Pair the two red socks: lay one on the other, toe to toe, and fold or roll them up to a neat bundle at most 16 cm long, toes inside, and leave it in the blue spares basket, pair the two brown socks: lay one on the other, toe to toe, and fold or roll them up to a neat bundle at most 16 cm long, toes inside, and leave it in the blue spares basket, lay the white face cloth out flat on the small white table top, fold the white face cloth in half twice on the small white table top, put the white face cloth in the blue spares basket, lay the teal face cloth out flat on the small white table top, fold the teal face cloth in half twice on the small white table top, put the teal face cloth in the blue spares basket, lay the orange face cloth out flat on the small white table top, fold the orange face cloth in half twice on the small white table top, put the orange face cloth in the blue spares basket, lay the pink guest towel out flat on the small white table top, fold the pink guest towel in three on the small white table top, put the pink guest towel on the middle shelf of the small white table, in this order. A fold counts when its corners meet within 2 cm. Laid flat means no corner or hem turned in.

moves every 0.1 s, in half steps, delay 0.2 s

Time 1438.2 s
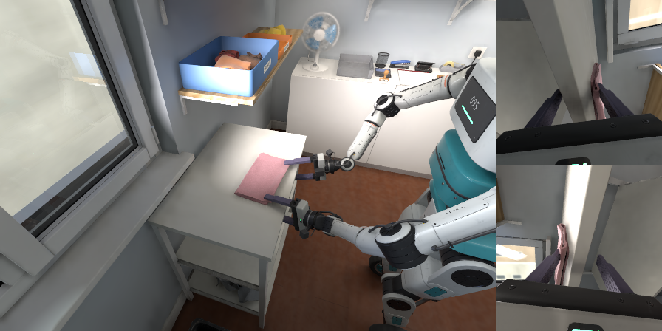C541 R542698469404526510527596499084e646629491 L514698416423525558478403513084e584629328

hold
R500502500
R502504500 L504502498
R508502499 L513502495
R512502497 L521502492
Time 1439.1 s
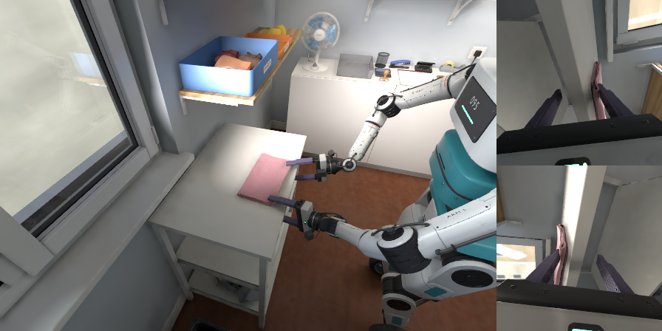C541 R545699468404526510526596499084e647629492 L519698414423526558478403513084e585629326

R512502497 L523502492
R512502497 L523502492
R513502495 L523502492
R513502495 L523502492
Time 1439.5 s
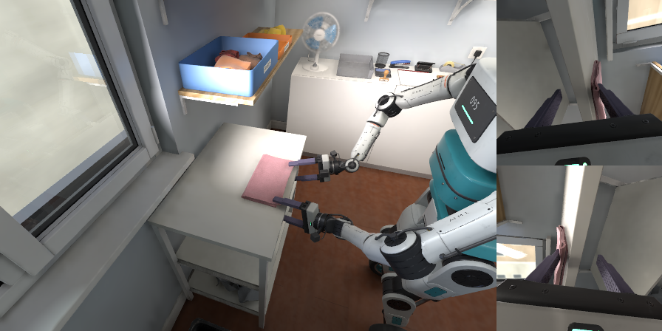C541 R548699467404526510526596499084e648630493 L524698412423526558478403513084e586630322

R513502495 L523502492
R510502497 L517502494
L508502497
hold
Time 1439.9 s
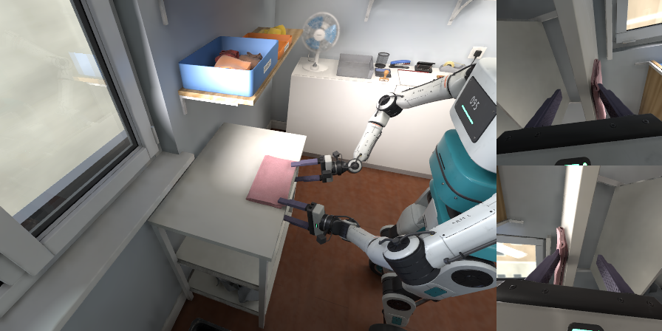C541 R550699466404526510526596499084e650630494 L529698410423526558478403513084e586631320

hold
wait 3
R502502498 L504502498
R504502498 L508502497
R506502499 L510502497
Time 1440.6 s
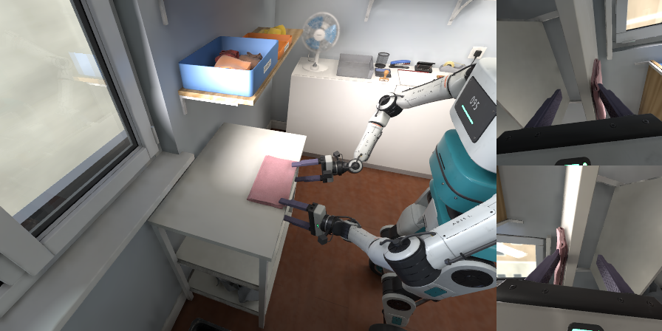C541 R550699466404526510526596499084e650630494 L529698410423525558478403513084e587631320

R506502499 L510502497
hold
hold
hold
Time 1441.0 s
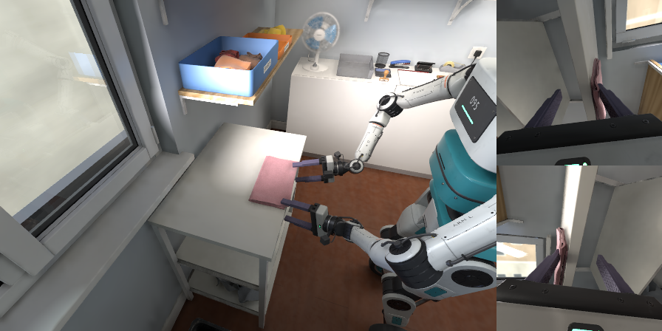C541 R552699466404526510526596499084e650630494 L531698410423525558478403513084e587631319

R506488499500500498500 L504492498500498500500
R515476496500500498494 L506484497502494502492
R524472484 L507478495504490504500
R529476475500498500482 L509474493503486506478
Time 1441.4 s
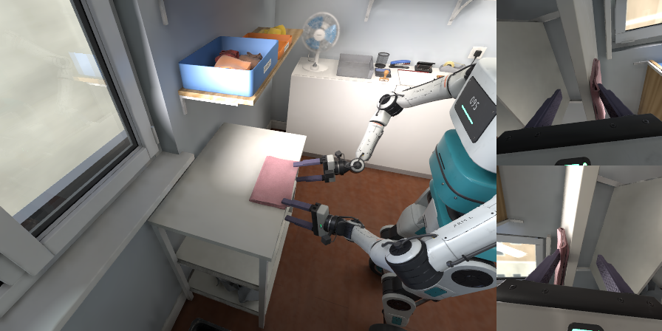C541 R553697465404527510527596499084e651630495 L531697409422525557478403513084e587631318

R526478465500494500500 L507474495503486506500
R516478460500492500483 L504480496504486504473
R503476456500494500500e488494497 L502486496502488502500
R493476457500494502492e481494492 L500490496502490502494
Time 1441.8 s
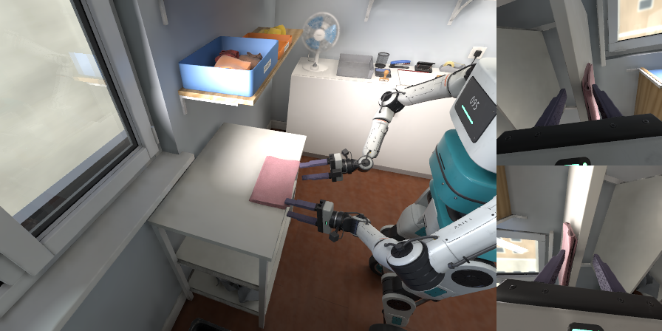C541 R559692458404528506528596500057e653628498 L533692408415520549481402508054e589633319

R487478454500494502500 L498494496502492502500
R487480456500496500497 L500496496500494502500
R488482463 L500496498
R493490475500498500500 L500496500
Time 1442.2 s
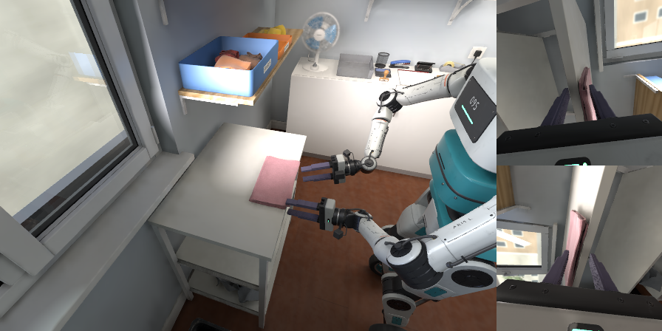C541 R557687449404527503527596501046e650627497 L533690407412519544482402506048e590634320

R496494485
L500500500500500500503
hold
hold
